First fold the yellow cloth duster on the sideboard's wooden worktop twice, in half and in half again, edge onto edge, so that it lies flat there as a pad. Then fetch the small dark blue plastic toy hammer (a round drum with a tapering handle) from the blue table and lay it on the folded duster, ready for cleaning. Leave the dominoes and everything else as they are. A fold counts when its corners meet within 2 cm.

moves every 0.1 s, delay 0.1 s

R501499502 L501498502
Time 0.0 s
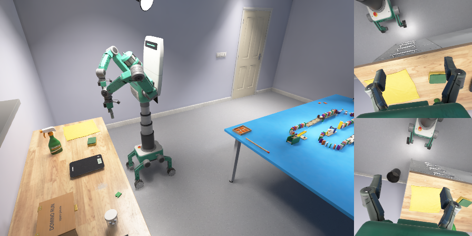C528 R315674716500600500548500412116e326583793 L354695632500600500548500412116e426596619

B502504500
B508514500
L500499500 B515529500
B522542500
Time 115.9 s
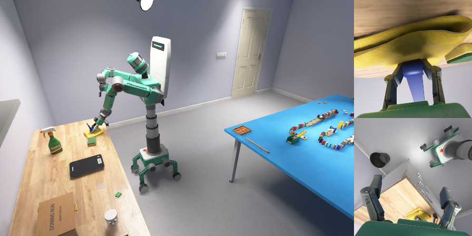C528 R310690728501600500595499468116e306643812 L308730623443568454563500422037e382621628

L502499499500500500520
hold
hold
hold
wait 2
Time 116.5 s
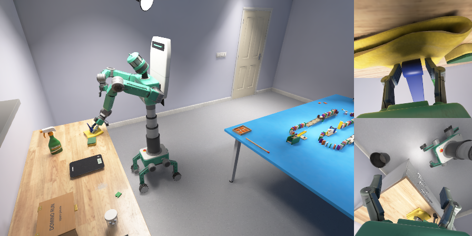C528 R310690728501600500595499468116e306643812 L308730622443568454563500422058e382621628

L504494502
L511485507
L519475514
L526467520
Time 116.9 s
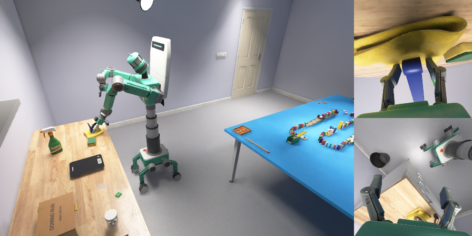C528 R310690728501600500595499468116e306643812 L310728624443568454563500422058e383619629

L527465521502500498512
L525470518505500493500
L522475514509499489526
L520477514511499486500
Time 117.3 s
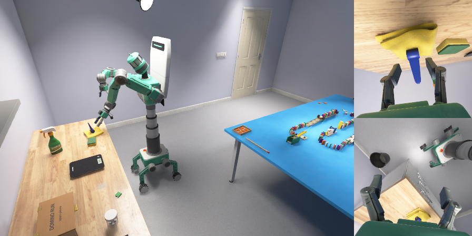C528 R310690728501600500595499468116e306643812 L320715632446572456563500422058e391606631

L519477514512500485540
L519476515512500485500e522488485
L519477515512500485520
L519478514512500486500
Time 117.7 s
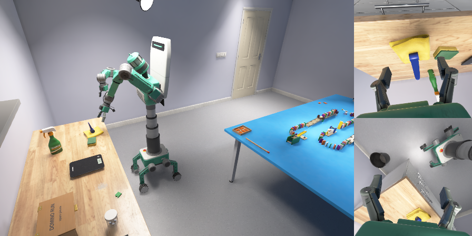C528 R310690728501600500595499468116e306643812 L327706638461586468563500423098e401596630

L517481512511500487506
L513484509509500490500
L509490506506500493500
L505495503
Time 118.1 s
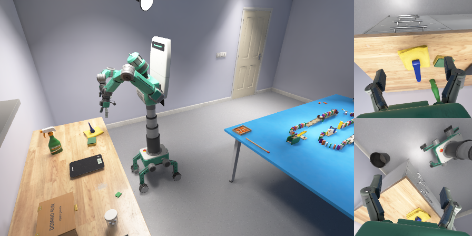C528 R310690728501600500595499468116e306643812 L334698643477595481563500422116e407597621

hold
hold
hold
hold
